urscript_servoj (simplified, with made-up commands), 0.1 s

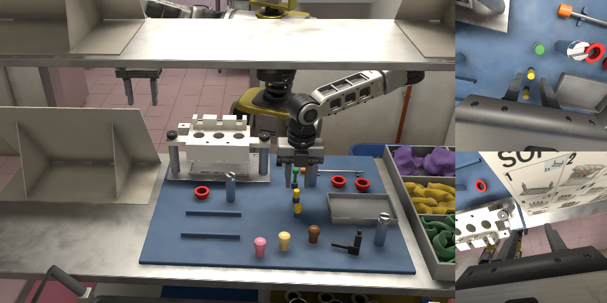R joints 119 37 -109 85 -67 92 24, 491 -201 1111, 0 0 -100, 34 -94 0, 54. L joints 100 46 -109 94 -83 78 -114, 478 232 954, 0 0 -100, -34 94 0, 36. Torso joints 432. Base. Camera 1380 448 1637, -77 -35 -54, -40 91 -2
right: servoj([2.0837, 0.6490, -1.8992, 1.4749, -1.1734, 1.6038, 0.4176])
right: rq_move(130)
left: servoj([1.7506, 0.8016, -1.8956, 1.6405, -1.4557, 1.3693, -1.9861])
left: rq_move(173)
set_torso([0.432])
set_base([0.000, 0.000, 0.0000])

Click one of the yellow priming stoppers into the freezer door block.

left: servoj([1.7397, 0.8006, -1.8987, 1.6391, -1.4638, 1.3581, -1.9853])
set_base([0.000, 0.000, -0.0003])
